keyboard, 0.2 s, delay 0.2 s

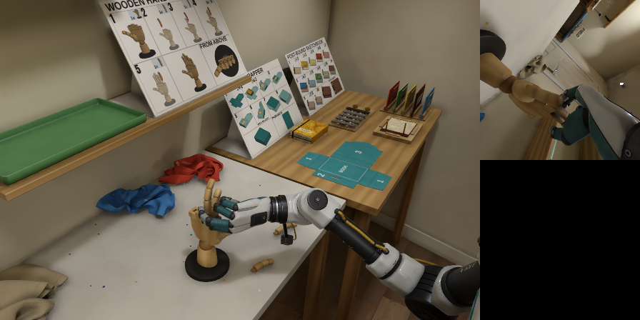R -68 566 758, -86 -8 51, -51 3 -86, 39, tips 15 20 124, 24 74 125, 7 74 125, -10 41 63, -22 39 57. Base. Camera 761, 0 50 87, 100 0 0

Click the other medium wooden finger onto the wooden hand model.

> d12 r3 s8
